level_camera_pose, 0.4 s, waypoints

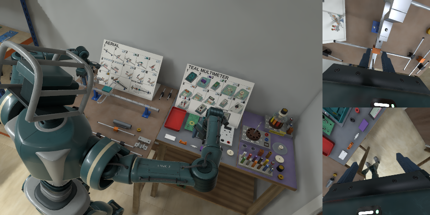R 298 874 640, 0 100 0, 59 0 -81, 110. L -366 944 1112, 0 100 0, -32 0 -95, 32. Base. Camera 1056, 8 71 70, 99 -11 0
R574718410500600500559500419110 L408736528500600500468500405032 B500500500

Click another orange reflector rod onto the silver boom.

L410730523500600499492499400037
